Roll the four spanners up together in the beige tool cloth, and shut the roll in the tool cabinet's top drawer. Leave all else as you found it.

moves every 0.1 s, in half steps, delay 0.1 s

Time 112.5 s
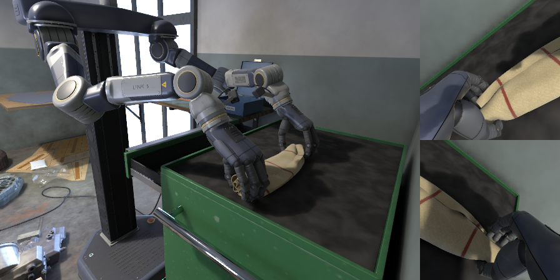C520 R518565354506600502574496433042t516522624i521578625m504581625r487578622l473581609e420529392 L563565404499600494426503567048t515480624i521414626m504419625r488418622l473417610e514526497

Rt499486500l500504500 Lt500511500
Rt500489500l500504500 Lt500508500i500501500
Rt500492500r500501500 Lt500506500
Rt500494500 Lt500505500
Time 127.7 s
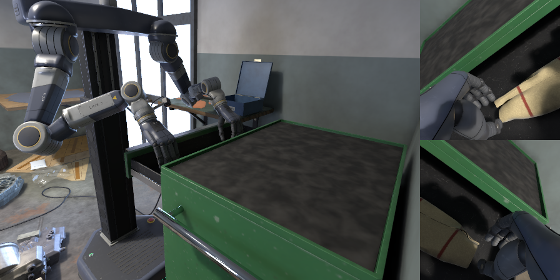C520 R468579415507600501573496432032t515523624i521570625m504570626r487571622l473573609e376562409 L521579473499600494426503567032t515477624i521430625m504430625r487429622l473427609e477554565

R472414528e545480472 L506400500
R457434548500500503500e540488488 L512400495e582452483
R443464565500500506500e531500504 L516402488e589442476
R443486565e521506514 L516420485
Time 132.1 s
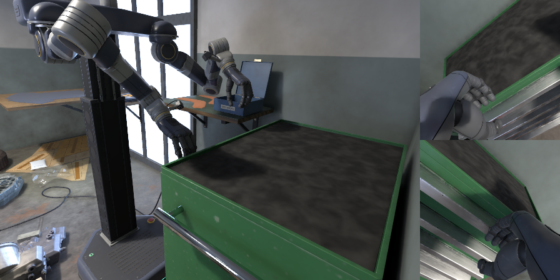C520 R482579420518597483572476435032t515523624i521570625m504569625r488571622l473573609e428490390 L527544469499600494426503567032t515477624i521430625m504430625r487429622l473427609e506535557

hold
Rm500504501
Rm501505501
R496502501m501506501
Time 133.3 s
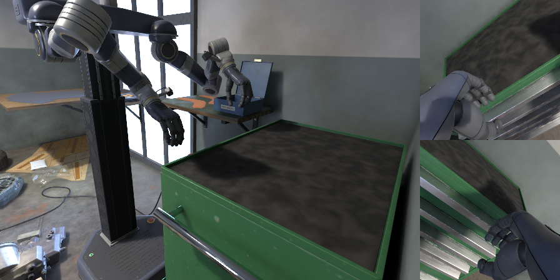C520 R471567430518597483571475434032t515523624i521570625m504571625r488571622l473573609e429487391 L527544469499600494426504567032t515477624i521430625m504430625r487429622l473427609e505535557

R490480507e497488500
hold
hold
hold
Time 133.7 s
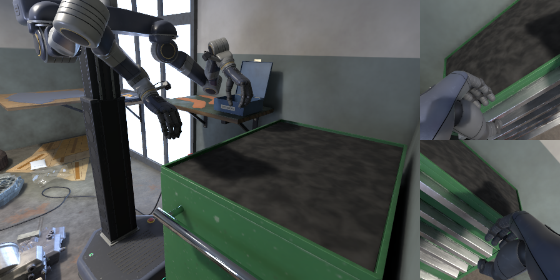C520 R470564432518597483571475434032t515523624i521570625m504570625r488571622l473573609e428484391 L527544469499600494426504567032t515477624i521430625m504430625r487429622l473427609e505535557

hold
R497498500
hold
hold
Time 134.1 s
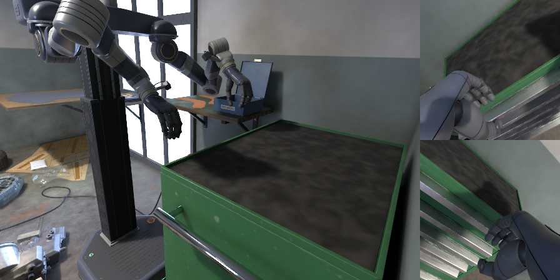C520 R470564432518597483571476434032t515523624i521570625m504570625r488571622l473573609e428484391 L527544469499600494426504567032t515477624i521430625m504430625r487429622l473427609e505535557

R497498500
hold
hold
hold
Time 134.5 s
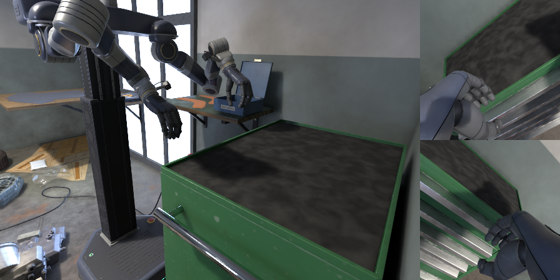C520 R470564432518597483571476434032t515523624i521570625m504570625r488571622l473573609e428484391 L527544469499600494426504567032t515477624i521430625m504430625r487429622l473427609e505535557

done
